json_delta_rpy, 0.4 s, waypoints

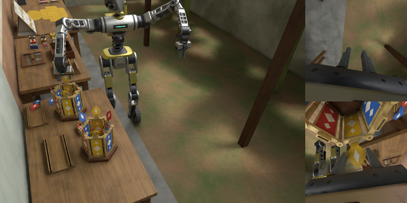R 388 -478 258, -48 6 -88, -13 -99 0, 53. L 452 393 340, 1 0 -100, -7 100 0, 30. Base. Camera 1920 -434 1233, -72 30 -63, 34 94 5

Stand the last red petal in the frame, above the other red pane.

{"right": {"rotation": {"roll": -0.1, "pitch": 0.1, "yaw": 0.0}, "grip": 0.58}}
